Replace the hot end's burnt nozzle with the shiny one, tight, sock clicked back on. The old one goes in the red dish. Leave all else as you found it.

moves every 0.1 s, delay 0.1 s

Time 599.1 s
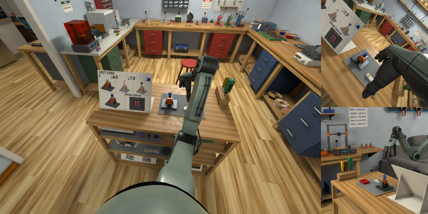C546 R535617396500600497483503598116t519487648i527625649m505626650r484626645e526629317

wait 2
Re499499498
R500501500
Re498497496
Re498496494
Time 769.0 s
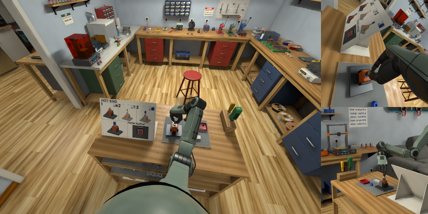C546 R525682392502600497434503575003t519541649i521570650m508553578r486551569e518652295

R500501500500538500500t502508498i501493498m500501498r500501499
R500501500500537499500i501492498r500501498
R500500499500536499500t502511497i501490497
R499500499500536499500m500500499
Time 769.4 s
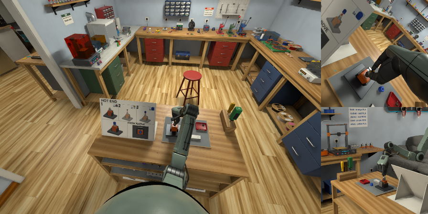C546 R526682392500600497486503599002t520541648i521570650m508554577r486552569e511659286

R499501500500535499500t501508498i501492497r500500499
R500501500499535499500t501506499i501493498
R500501500499536499500t501505499i501494499
R499501500499536499500t501506498i501494498r500500501
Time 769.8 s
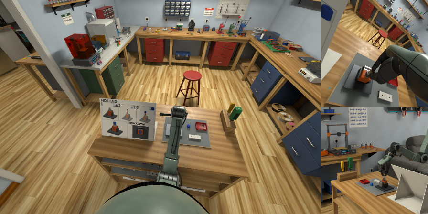C546 R526682392498600498540503592002t520541649i521570650m508554576r486552568e504660284

R499501500499536499500t501505498m500500501
R499501500499533499500t501503499i500496499m500499503r500499502
R499501500499526499500t501504499m500499504r500498503
R499501499499517499500t502508498i501492498
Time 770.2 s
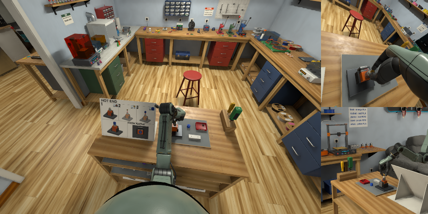C546 R526682391497600499580503560003t519541648i521571650m508553578r486551569e499657290

R500501499499508500500t502510498i501490497m500501500r500501500
R500501500499502500500t501508498i501492497m500501497r500501498
Rt501506499i501494498
Rt501504499i500496499m500500499
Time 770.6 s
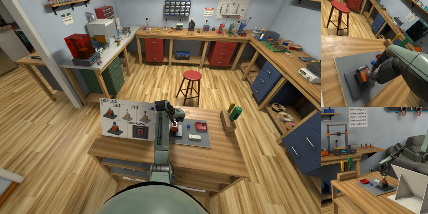C546 R526682391498600499587503550002t520541649i521570650m508554578r486551569e499657292

Rt500502499i500498499m500500501r500500501
Rt500501500i500499500r500500501
Rt500499500i500499500
Ri500501500
Rt500499500
Rt500499500
Rt500495500i499504500
Rt500492500i498510499m500500502r500499504
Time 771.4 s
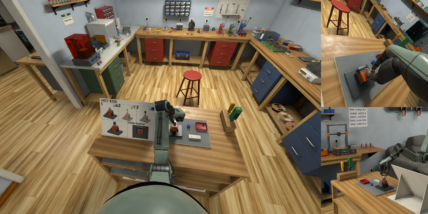C546 R526682391498600499586503550005t519539649i521572650m508554579r486551570e499657292

Rt500492500i498511499m500497505r500499506
Ri499507500m500497506r500499506
Rm500500504r500499506
Ri500499500m500500503r500499504
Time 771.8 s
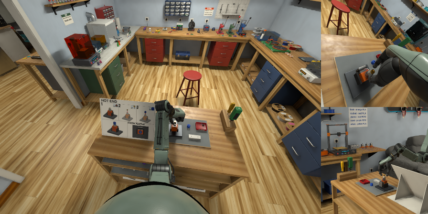C546 R526682391498600499586503550017t519531649i520583650m509551584r486550576e499657292

R500500500500495500500i500499500m499500503
R500500500500484500500m499500503
R500499500500474500500m500500503
R500499500500468500500
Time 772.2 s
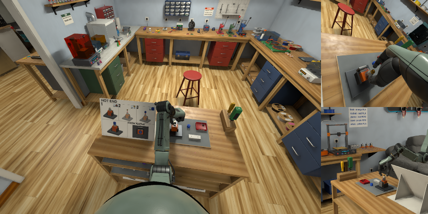C546 R526682391498600498577503564018t519530649i520583650m508551587r486549579e501658288

R501500500501465500500m500501502
R501500500501464501500r500500501
R501500500500464501500
R501499500500464501500
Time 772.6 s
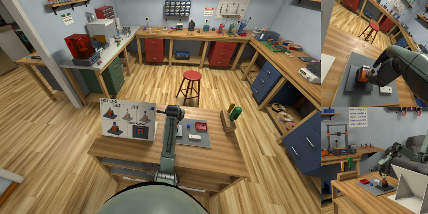C546 R526682392499600497533503594018t519530649i520583650m508552589r486549580e506660284

R500499500501464501500
R500500500501464501500
R501500500500464501500
R501500501500463501500
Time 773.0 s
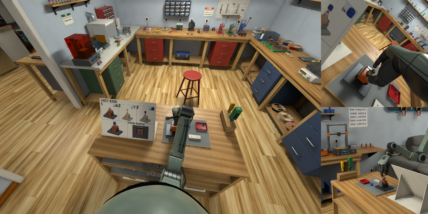C546 R525682392501600497478503598018t519530649i520583650m508552589r486549580e513657288

R500500501500461501500
R500500501500461501500
R500499500499461501500
R500499500499460500500
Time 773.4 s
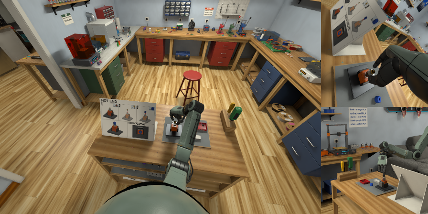C546 R525682392502600499427503569018t519530649i520583650m508552589r486549580e521648299

R500499501500461500500
R500499500499465501500
R499499500499468501500
R499499500500469500500t500501500i500499500
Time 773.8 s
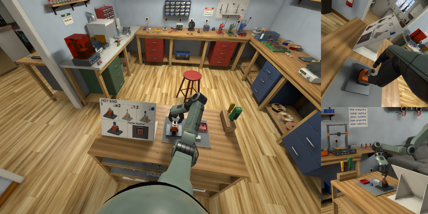C546 R525682392502600500402502518018t519530649i520583650m508552589r486549580e525633313

R500499500500471499500
R500499500499474499500
R500499500499483500500
R500499500500494500500t501505499i501494499m500500499r500500499
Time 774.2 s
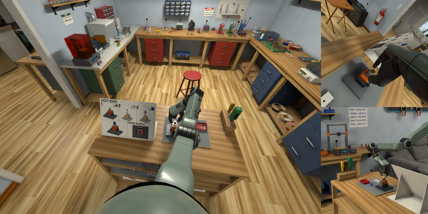C546 R524682392503600500403503476017t519531649i520582650m508552589r486549580e526619324

Rt501510498i501490498m500500496r500500496
R500499500500500500500t500501500i500498500m500500501r500499500
R500499500t499500500i499500500m500500501r500500501
Rt499495501i499504501m500500503r500500502
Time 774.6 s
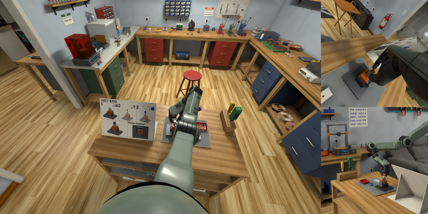C546 R524682392502600501404502474009t520537648i521576649m508552588r487548578e526618324

Rt500501501i500498501
Rt500503501i500497501
Rt500505500i500495500
Rt500506500i501494500
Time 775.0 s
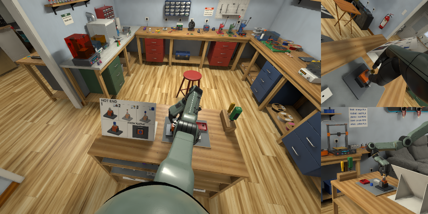C546 R524682392502600501403502474009t519536649i521576651m508552590r486548580e526619324

Rt500504499i501495499
Rt500499500i500499500
Rt500501499i500497499
R500500500t501506498i501493498m500500498r500500499
Rt501511497i502488496m500499496r500500496
Rt501513497i502487496
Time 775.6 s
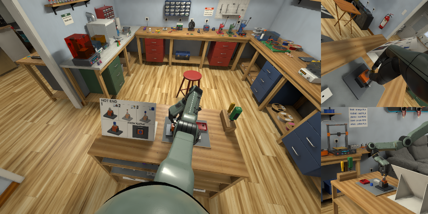C546 R524682392502600501403502474002t520541648i521571650m508552589r486549579e526619324

Rt501512497m500500496r500500496
Rm500500496r500500497
R500500500500506500500m500500496r500500497
R500500500500515500500m500500496r500501497
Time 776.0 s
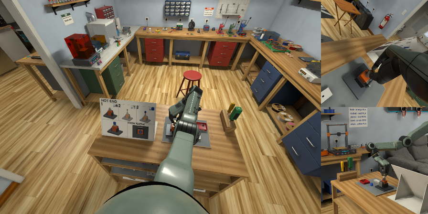C546 R524682392502600500403503475000t520542648i521571650m508552584r486549574e526620323

R500500499500523500500t501511497m500500496r500501497
R500500500500528500500
R500500500500530500500t503510497i502489496m500500496r500501497
R501500500501533500500i502490497m500501497r500501497
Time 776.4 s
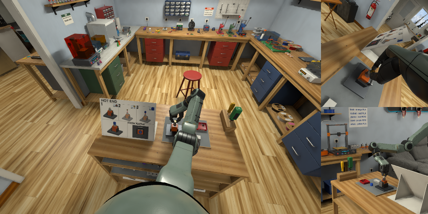C546 R524682392503600499401503512000t518542648i521570650m508552579r486550571e525635312

R501500500501536500500t503509497
R500500500500539500500i501490497m500502499r500501498
R500500500500540500500m500501499r500501499
R500500499500540500500
